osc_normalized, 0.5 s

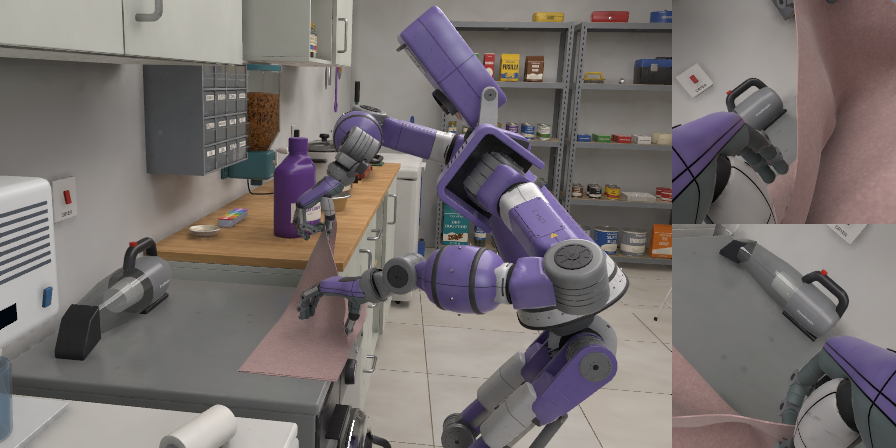R 441 115 162, -7 -1 -100, 98 21 -7, 0, tips 11 26 126, 20 36 96, 6 36 93, -13 68 122. L 385 293 33, 38 -15 -91, -85 34 -41, 67, tips 15 -6 124, 21 -88 125, 4 -88 125, -13 -88 121. Camera 176 1543 502, 15 -97 -21, -99 -16 2

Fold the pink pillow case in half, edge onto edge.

[0.000, -0.001, 0.000, 0.000, 0.000, 0.000, 1.00, 0.000, 0.000, 0.000, 0.000, 0.000, 0.000, 0.000, 0.000, 0.000, 0.000, 0.000, 0.000, 0.013, 0.344, 0.000, -0.004, -0.026, 0.297, -0.40, 0.000, 0.000, 0.000, 0.000, 0.000, 0.000, 0.000, 0.000, 0.000, 0.000, 0.000, 0.000]
